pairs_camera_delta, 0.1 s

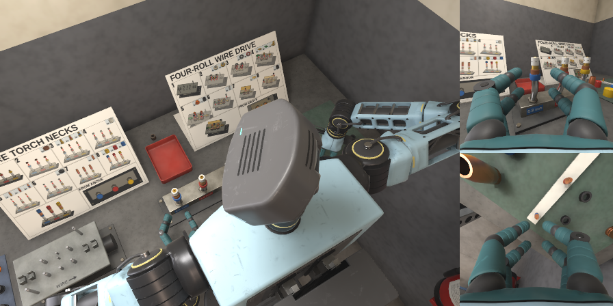R 328 1 1158, 2 50 87, 35 -81 46, 18, tips 18 -17 132, 19 17 131, -19 17 131, -19 -17 131. L -151 192 1001, -11 -95 30, 99 -11 4, 42, tips 19 29 131, 19 -30 132, -19 -29 131, -19 29 131. Base. Camera 1079, -2 -50 -86

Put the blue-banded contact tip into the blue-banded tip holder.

R: position x=+0 y=+8 z=+14 rotation rx=+0.2 ry=+0.0 rz=-0.1 thumb thumb_x=+0 thumb_y=+0 thumb_z=+0 index index_x=+0 index_y=+0 index_z=+0 middle middle_x=+0 middle_y=+1 middle_z=+0 ring ring_x=+0 ring_y=+0 ring_z=+0 | L: position x=+0 y=+0 z=+0 rotation rx=+0.1 ry=+0.1 rz=+0.0 grip=-1 thumb thumb_x=+0 thumb_y=+0 thumb_z=+0 index index_x=+0 index_y=+0 index_z=+0 middle middle_x=+0 middle_y=+0 middle_z=+0 ring ring_x=+0 ring_y=+0 ring_z=+0 | base forward=+0 left=+0 turn_left=+0.0
